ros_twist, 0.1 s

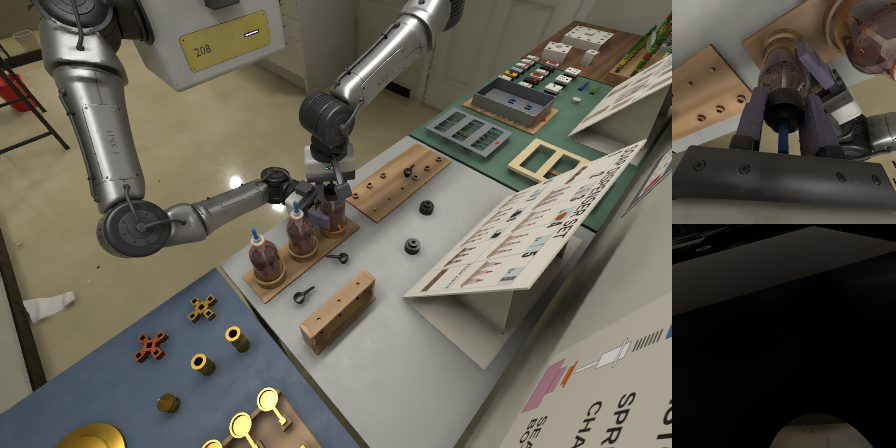R 430 -25 67, 97 24 0, -24 97 0, 55. L 431 -24 139, 0 0 -100, -63 -78 0, 34. Base. Camera 789 -329 608, -47 41 -78, 69 73 -3

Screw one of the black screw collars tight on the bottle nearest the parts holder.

right_twist: {linear: {x: 0.000, y: 0.000, z: 0.000}, angular: {x: 0.00, y: 0.00, z: 0.00}}
right_gripper: {position: 0.046}
left_twist: {linear: {x: 0.000, y: 0.000, z: 0.000}, angular: {x: 0.00, y: 0.00, z: 0.00}}
left_gripper: {position: 0.045}
cmd_vel: {linear: {x: 0.000, y: 0.000}, angular: {z: 0.00}}
